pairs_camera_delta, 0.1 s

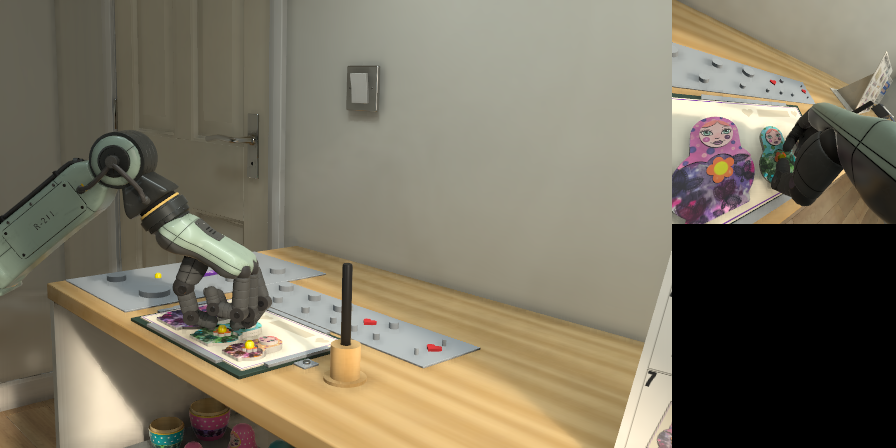R -152 144 996, -3 98 17, 100 4 -5, 5, tips 22 39 129, 24 74 131, 8 52 89, -13 49 80. Camera 1140, 3 -98 -18

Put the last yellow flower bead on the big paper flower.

position x=+0 y=-2 z=+0 grip=+1 thumb thumb_x=+0 thumb_y=+0 thumb_z=+0 index index_x=+0 index_y=+0 index_z=+0 middle middle_x=+0 middle_y=+0 middle_z=-1 ring ring_x=+0 ring_y=+0 ring_z=+0
